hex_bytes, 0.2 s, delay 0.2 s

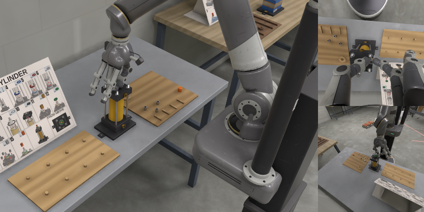R -73 861 1213, -2 100 -2, -61 -3 -79, 8, tips 0 -16 175, 30 102 174, 0 15 178, -30 99 175. Base. Camera 1101, 6 62 79, 100 -10 0

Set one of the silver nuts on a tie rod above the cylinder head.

8077FC80E7F27FD800FFF800800800800800800800800800800800800800800800
